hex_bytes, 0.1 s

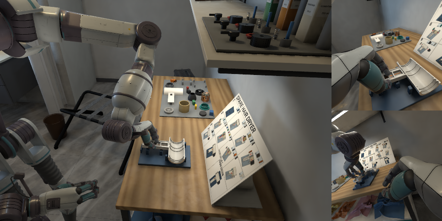R -272 661 481, 40 50 77, 92 -25 -32, 6, tips 22 45 153, 30 71 155, 6 71 154. L -42 653 703, 42 90 8, -13 15 -98, 23, tips 20 -40 152, 29 -72 151, 5 -96 155. Base. Camera 728, 1 56 83, 100 -2 0

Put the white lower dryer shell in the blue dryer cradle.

800800800800800800F268008008008008008008008008007FA8027F980E82C802EE5800800800800800800800800800800800800
